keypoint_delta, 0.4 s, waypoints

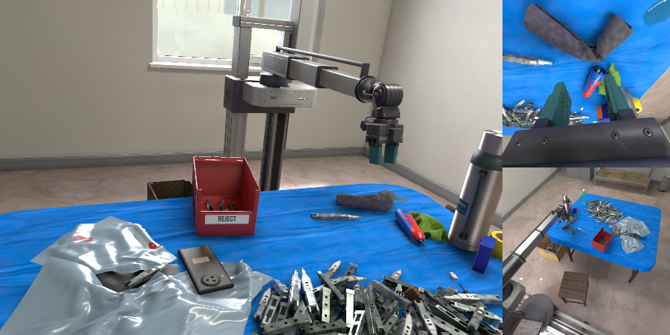R 412 328 1054, 7 98 -19, 89 3 45, 48. Base. Camera 1223, 3 34 94, 100 -9 0

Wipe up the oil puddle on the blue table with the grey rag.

R497500497514482441490510531 B500500500
